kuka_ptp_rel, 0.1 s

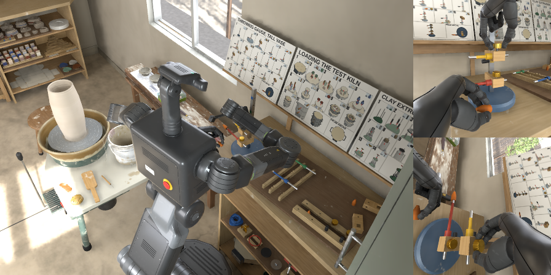R joints 75 12 -81 105 34 -88 34, 468 52 192, 31 -32 -89, 72 70 0, 18, tips 15 30 124, 24 64 125, 6 62 125, -10 42 56, -22 41 51. L joints 16 60 -53 109 8 4 80, 404 142 60, 16 -73 -66, -88 19 -44, 9, tips 15 -34 125, 24 -59 126, 6 -58 126, -10 -42 59, -21 -40 54. Torso joints 380. Base. Camera -612 -739 1315, 54 51 -67, 69 -72 0

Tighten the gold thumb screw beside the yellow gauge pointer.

R: PTP_REL {A1 0.01, A2 -0.06, A3 -0.01, A4 -0.04, A5 -0.01, A6 -0.03, A7 0.01}
R: GRIP(3.5)
L: PTP_REL {A1 -0.04, A2 0.03, A3 0.04, A4 -0.02, A5 0.01, A6 0.06, A7 0.00}
L: GRIP(0.0)
